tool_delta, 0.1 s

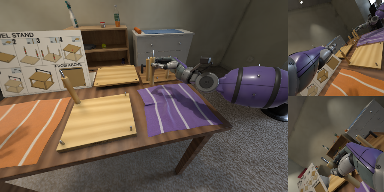R 46 181 441, -99 0 15, 15 -4 99, 16, tips 15 30 125, 20 61 126, 4 61 125, -12 58 122. L -437 145 152, 18 93 33, -43 38 -82, 29, tips 56 -104 74, 27 -143 97, 5 -153 102, -17 -145 98. Base. Head -12 40. Camera 349, 0 64 77, 100 0 0

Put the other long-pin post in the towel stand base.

R500482536511500500485t501523493i500486495m500497499r501495499 L500500500500500500501t500500500i500499499m500500500r500500500
